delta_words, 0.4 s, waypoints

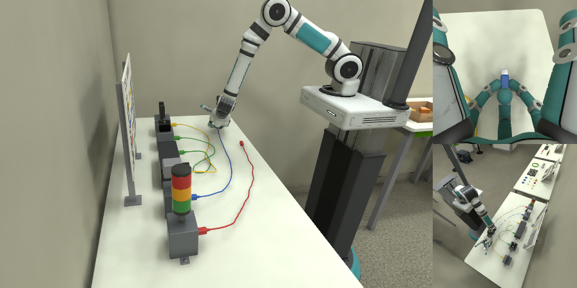R 31 561 1311, -12 71 70, 68 57 -46, 90, tips 0 -125 122, 111 -36 130, 10 10 145, 12 -17 93, -13 -6 145. Base. Camera 597, 2 46 89, 100 -5 0

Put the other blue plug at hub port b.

R left 20 up 20 near 15 ccw 12 close 15t500501501i500500500m491493494r500500500l510506493 B500500500
